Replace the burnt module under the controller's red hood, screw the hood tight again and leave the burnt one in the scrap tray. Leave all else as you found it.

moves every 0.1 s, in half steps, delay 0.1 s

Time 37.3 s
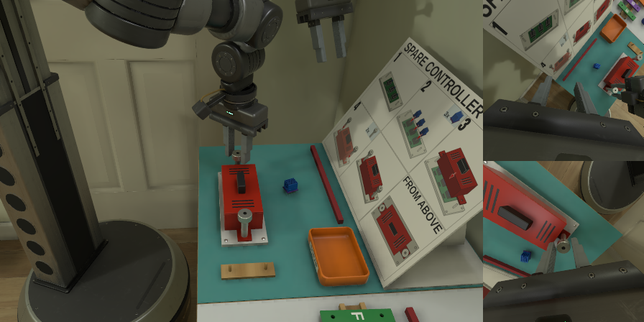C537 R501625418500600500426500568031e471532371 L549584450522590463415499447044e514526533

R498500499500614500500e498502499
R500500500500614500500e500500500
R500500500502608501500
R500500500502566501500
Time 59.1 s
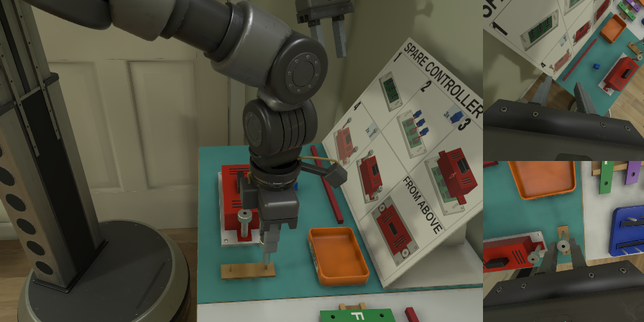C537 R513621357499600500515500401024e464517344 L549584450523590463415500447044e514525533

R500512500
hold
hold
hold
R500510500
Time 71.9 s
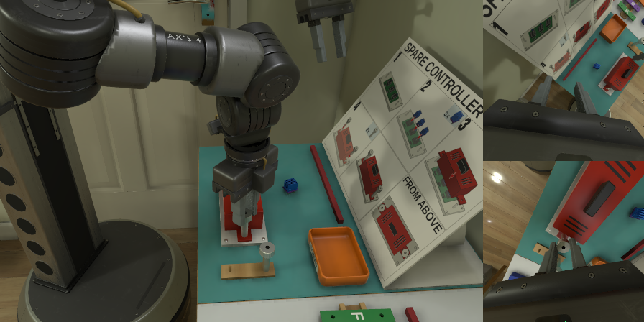C537 R504625374500600500563500578024e456536344 L549584450523590463415499447044e514526533

R498500499500406500500e510478498
R498500499500388500500
R498500499500386500500
R498500499500386500500
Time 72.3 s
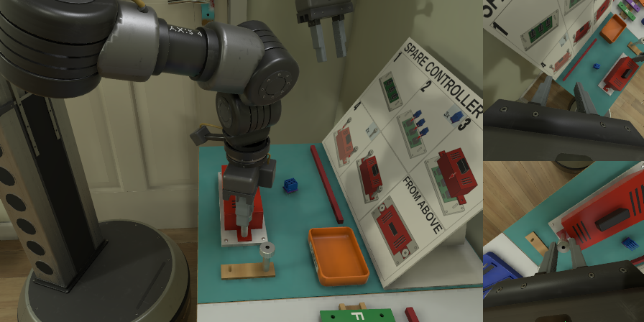C537 R504625374500600500514500599024e458533343 L549584450523590463415500447044e514525533

R498500499500386500500e515472500
R498500499500386500500
R498500499498386499500
R498500499498386499500
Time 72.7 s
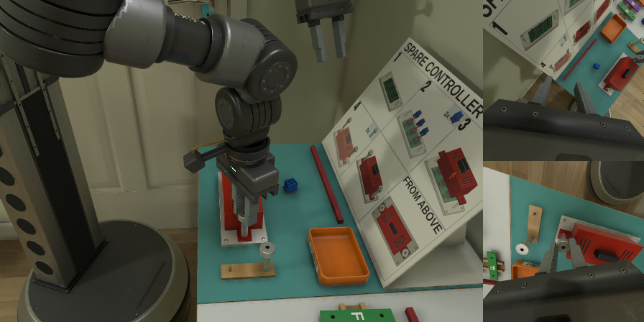C537 R504625374500600501436500577024e460527343 L549584450523590463415500447044e514526533

R498500499498386499500
R498500499498388499500e518468508
R498500499498388499500
R498500499500388500500
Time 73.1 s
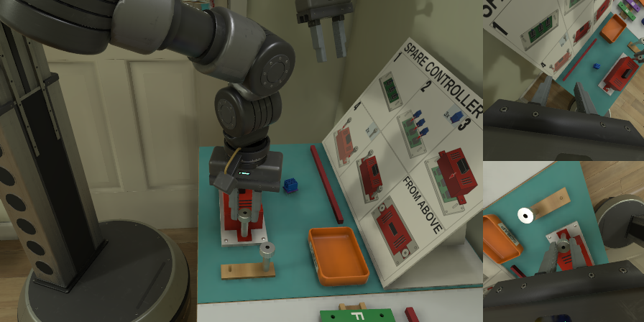C537 R504625374500600500400500503024e463522344 L549584450523590463415500447044e514526533

R498500499500386500500
R498500499500388500500
R498500499498386499500
R498500499498386499500
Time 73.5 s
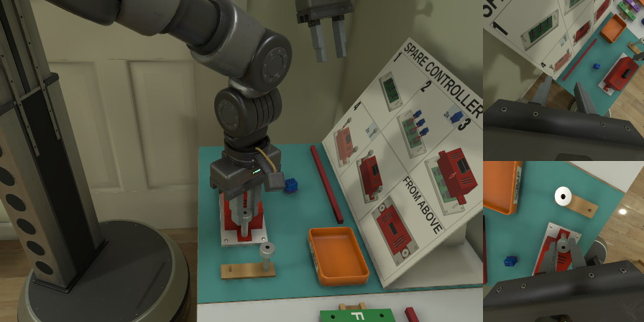C537 R504625374500600500431500428024e466516346 L549584450523590463415500447044e514526533

R500500500500386500500e507490508
R500500500499386502500e499500502
R500500500500388500500e503502503
R500500500500388500500e498500499
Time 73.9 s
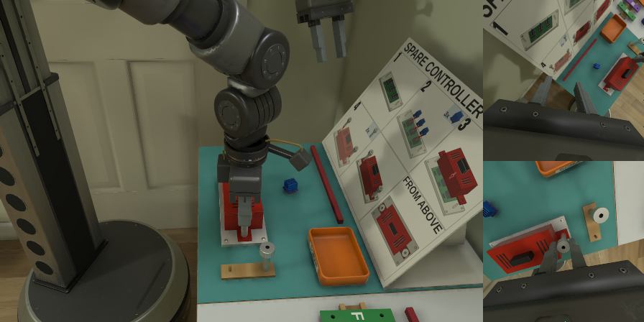C537 R504625374500600500508500400024e467514347 L549584450523590463415499447044e514526533

R500500500500386500500e498502499
R500500500500386500500e500500500
R500500500500386500500e498498499
R500500500500388500500e498500499
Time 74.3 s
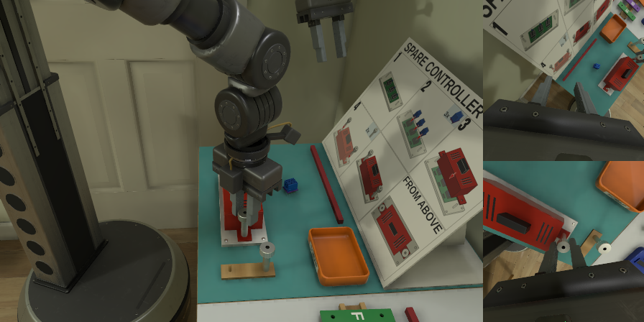C537 R504625374500600500579500439024e467514347 L549584450523590463415500447044e514526533

R500500500500396500510
R498500499500434500508
hold
R500500500500496500500
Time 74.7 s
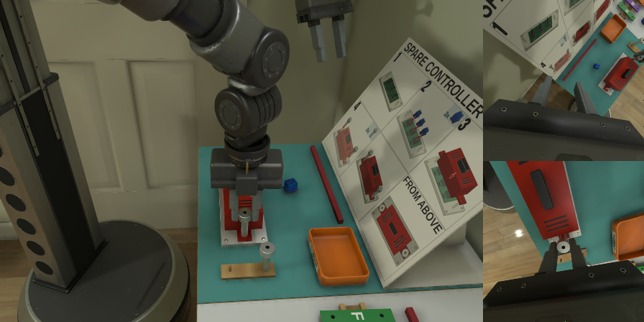C537 R504625374500600500600500504029e468512348 L549584450523590463415500447044e514525533

hold
hold
hold
hold
R500500500500546500500
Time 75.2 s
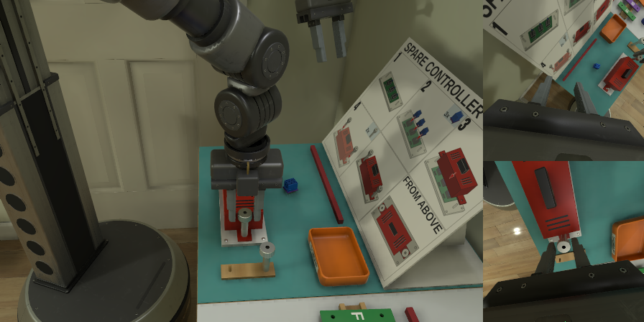C537 R504625374500600500600500506032e468512348 L549584450523590463415500447044e514525533

R500500500500594500500
R499500497500612500500
R500500500500612500500
R500500500500614500500
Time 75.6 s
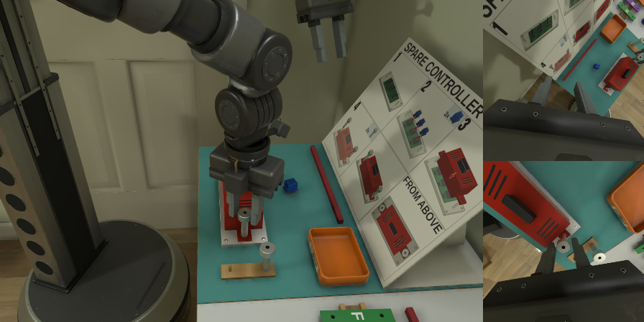C537 R504625374500600500583500445032e466516346 L549584450523590463415499447044e514525533

R499500502500614500500
R499500502500612500500
R500500500498610499500
R500500500498614499500
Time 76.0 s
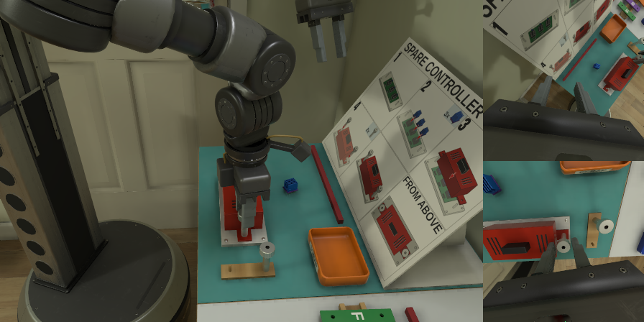C537 R504625374500600500515500401032e463523344 L549584450523590463415499447044e514525533

R500500500500614500500
R500500500500614500500
R500500500500612500500
R500500500500612500500
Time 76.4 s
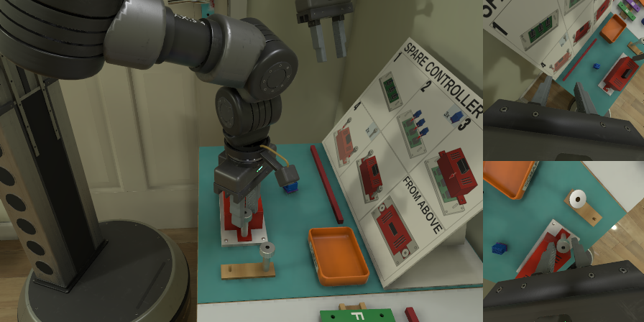C537 R504625374500600500436500423032e460529343 L549584450523590463415500447044e514525533

R500500500500612500500
R500500500500612500500e497510501
R498502499500614500500e500502500
R500500500500614500500e502498501
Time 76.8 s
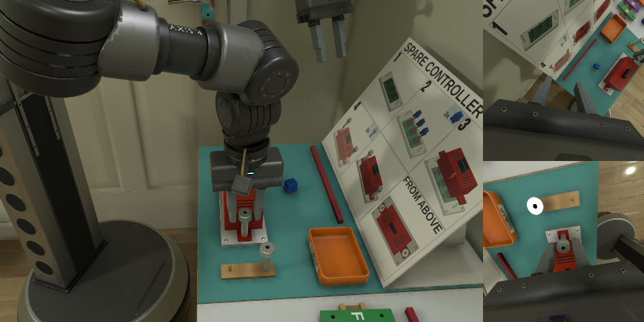C537 R504625374500600500400500495032e458533343 L549584450523590463415500447044e514526533

R500500500500614500500e501502503
R500498500500614500500e502498501
R499500502500614500500e502498501
R500498500500614500500e500500500
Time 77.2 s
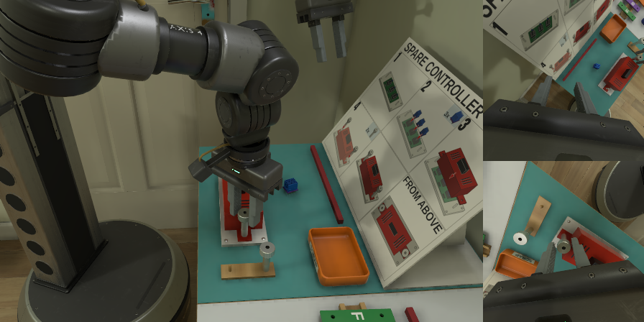C537 R504625374500600500430500571032e458533343 L549584450523590463415500447044e514525533

R500500500500614500500e500502500
R500500500500612500500e497506501
R499500502502612501500e500500500
R498500499502612501500
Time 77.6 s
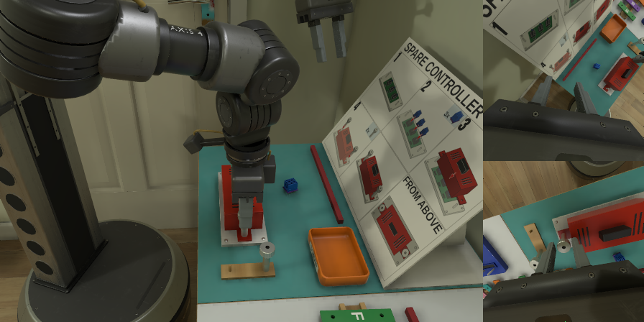C537 R504625374500600500506500600032e458533343 L549584450523590463415499448044e514526533

R500500500500606500500
R500500500500566500500e496508500
R500500500500524500500
hold
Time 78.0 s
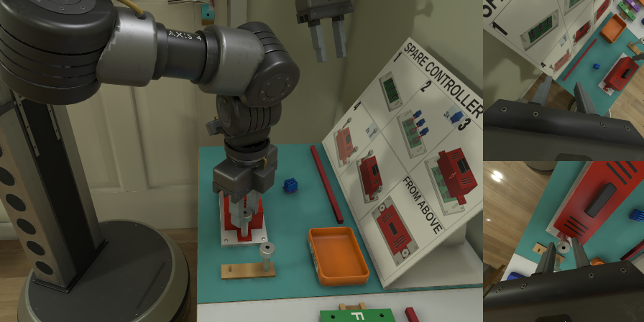C537 R504625374500600500562500578032e457535344 L549584450523590463415500447044e514526533

R497500501500500500469
hold
hold
hold
